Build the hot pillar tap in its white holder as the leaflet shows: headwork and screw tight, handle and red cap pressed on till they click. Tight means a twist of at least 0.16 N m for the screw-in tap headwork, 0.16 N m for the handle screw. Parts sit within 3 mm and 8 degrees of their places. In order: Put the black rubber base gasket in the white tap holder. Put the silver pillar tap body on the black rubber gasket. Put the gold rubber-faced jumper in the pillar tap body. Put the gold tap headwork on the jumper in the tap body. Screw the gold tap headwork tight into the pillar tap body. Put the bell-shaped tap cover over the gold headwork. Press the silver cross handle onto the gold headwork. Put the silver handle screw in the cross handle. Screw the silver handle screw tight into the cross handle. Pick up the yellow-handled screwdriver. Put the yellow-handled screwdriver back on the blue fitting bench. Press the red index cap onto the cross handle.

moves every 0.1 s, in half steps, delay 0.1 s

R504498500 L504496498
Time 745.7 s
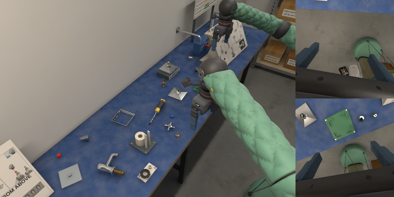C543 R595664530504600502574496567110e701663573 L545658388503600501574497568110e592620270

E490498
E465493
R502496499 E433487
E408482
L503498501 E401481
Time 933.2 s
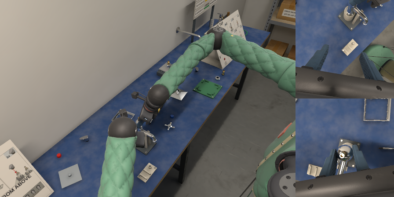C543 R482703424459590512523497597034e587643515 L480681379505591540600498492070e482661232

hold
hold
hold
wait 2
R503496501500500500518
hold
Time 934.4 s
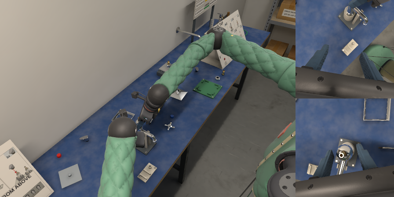C543 R482702424460591512523497597052e587643515 L479681379505591540600498492070e482661232

R517458498
R519452497
R521450498
R521454497
R516466496
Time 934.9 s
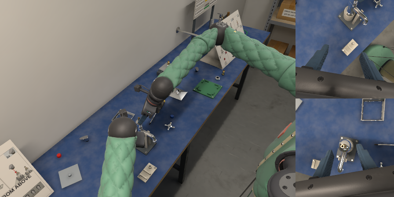C543 R486693423459591512523497597052e589637516 L479681379505591540600498492070e482661232

R508478498
R504488500
hold
hold
R510500506499508498496
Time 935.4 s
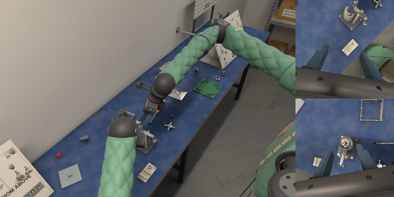C543 R488688423460591512523497597052e590635516 L479681379505591540600498492070e482661232

R519502511497516495500
R526506516494522492500
R530508521493526490500
R532510524493528490500
R532508524493530490500
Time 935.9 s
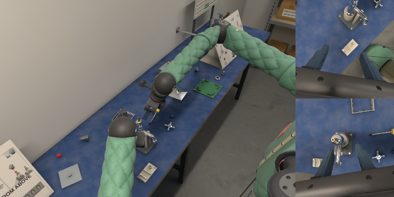C543 R492690426467593514537499593048e592636518 L479681379505591540600498492070e482661232

R533508522495530489500
R533508522494530487500
R535510521492530488500
R537510522492532488500
R537512522493530490500
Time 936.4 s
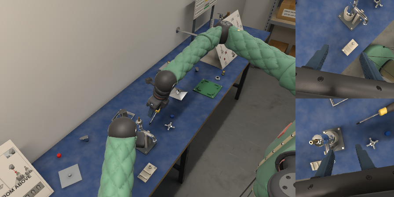C543 R501693432482597515563500577048e595638520 L479681379505591540600498492070e482661232

R535512521493530490500
R535510521492530488500
R535508521494530487500
R536516523493528490500
R537528522493526490500
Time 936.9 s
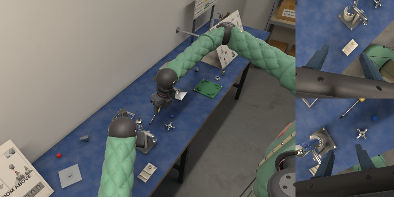C543 R510696438495599512582497557048e601641523 L479681379505591540600498492070e482661232

R539546525491520491500
R541562529490518494500e538544519
R540570531491516495500e544542521
R536574531491514495500
R528582526494510496500
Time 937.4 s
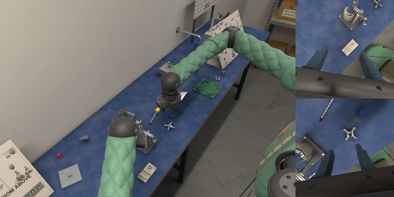C543 R519711445503600504591496542048e611649529 L480681379505591540600498492070e482661232

R520586517495506498500
R509570509
R505544502
R504520500500500500500
hold
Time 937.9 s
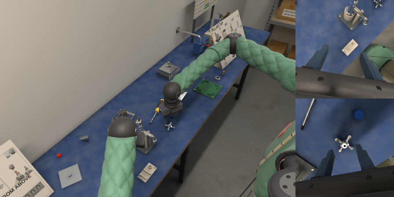C543 R522728448505600501592496539048e617660530 L479681379505591540600498492070e482661232

hold
hold
hold
R500500500500500500496
R502504499
R502506499
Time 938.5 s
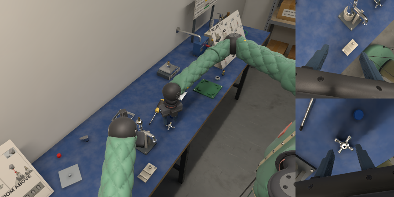C543 R522729448505600501592495539048e617661530 L479681379505591540600498492070e482661232

R504508500
R504508500
R504510498
R502508499
R502508499
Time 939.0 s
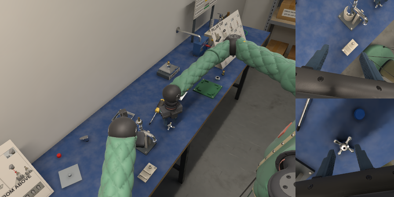C543 R522733448505600501592495539044e617662530 L480681379505591540600498492070e482661232

R503508501
R504510500
R504510500
R502510499
R502508499
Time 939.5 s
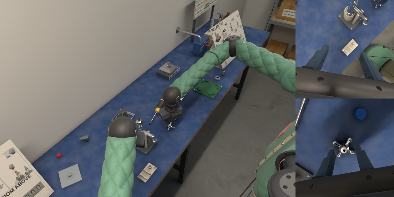C543 R522736448505600501592495539044e617664530 L479681379505591540600498492070e482661232

R503508501498502501500
R503508501
R503508501
R502508499
R502506499
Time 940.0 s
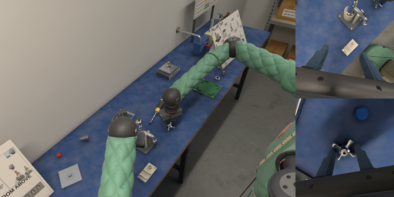C543 R522738448505600500592496538044e617666530 L479681379505591540600498492070e482661232

hold
hold
R503496501501500502460
R503496501501500502460
R502498499500500500460
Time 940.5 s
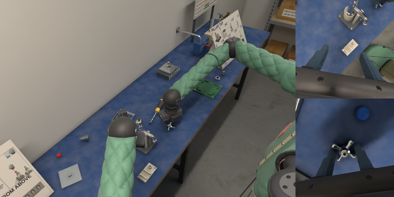C543 R522739448504600500592496538044e617666529 L479681379505591540600498492070e482661232

R502498499500500500490
R502498499500500500490
R503498501500500500490
hold
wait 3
R503474501
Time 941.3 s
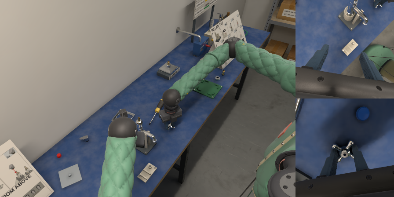C543 R522739448504600500592496538033e617666529 L479681379505591540600498492070e482661232

R501448502500498500500
R495432498500492500500e487464500
R488432493500484500500e478464495
R480436487500474500500e471470492
R477448485500468500500e468474489
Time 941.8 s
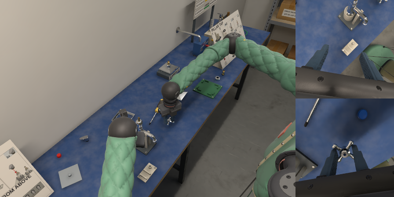C543 R520726447504600501589496545032e615660530 L480681379505591540600498492070e482661232

R477456485500466500500
R479460484500466500500
R481460485500466500500
R481458485500464500500
R481456485500464500500
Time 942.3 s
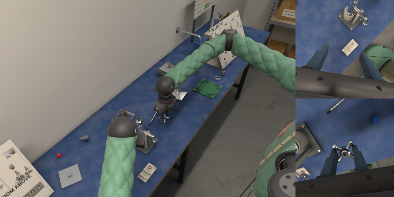C543 R514715443504600502571496571032e608653527 L479681379505591540600498492070e482661232

R479454486500464500500
R479454484500466500500
R475456481498466501500
R478456482499466503500
R480456483501464502500
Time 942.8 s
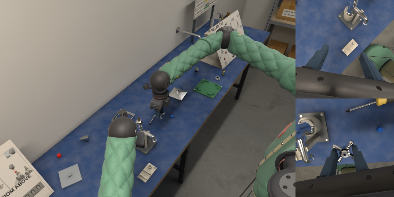C543 R507704438503600503544496590032e601647524 L479681379505591540600498492070e482661232

R480456483500464500500
R479456486500464500500
R478454486500466500500
R477454485500466500500
R476456483500464500500e466478477
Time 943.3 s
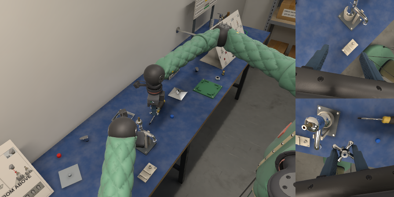C543 R501693434502600504514496599032e595642520 L479681379505591540600498492070e482661232

R475458481501466502500
R467462478501470502500
R457470472500476500500
R445486465
R438498461500496500500
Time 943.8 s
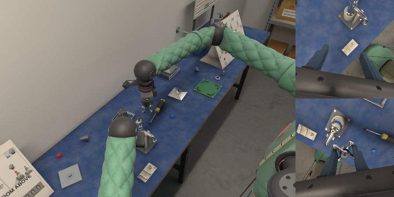C543 R491684428501600504487496599032e586636514 L480681379505591540600498492070e482661232

R456512470
R479516486
R496512497
hold
hold
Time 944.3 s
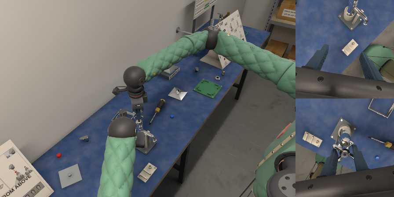C543 R483688423501600504487496599032e578638507 L479681379505591540600498492070e481661232

hold
hold
hold
R503498501
R503500501
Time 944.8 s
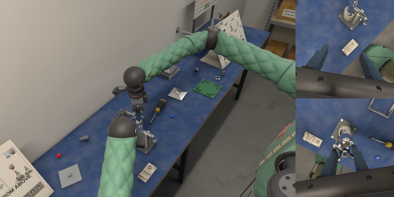C543 R483688423501600504487496599032e577638507 L479681379505591540600498492070e482661232

R503502501
R504504500
hold
hold
hold
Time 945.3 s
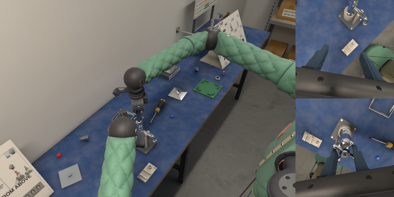C543 R483689423501600504487496599032e577639507 L479681379505591540600498492070e482661232

R503498501
R502498504
R502500504
R504500503
hold
R503498501
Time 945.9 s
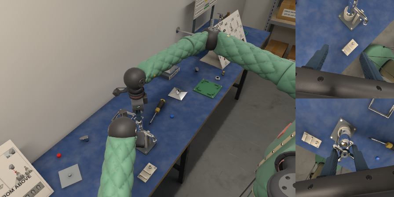C543 R483690423501600504487496599032e578639507 L479681379505591540600498492070e482661232

R503500501
R503500501
R503500501
hold
R503500501
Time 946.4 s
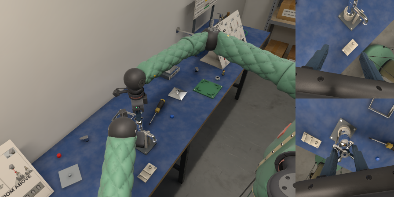C543 R483690423501600504487496599032e578639507 L479681379505591540600498492070e482661232

R502500499
R503496501
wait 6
R504496498
hold
R506496499
hold
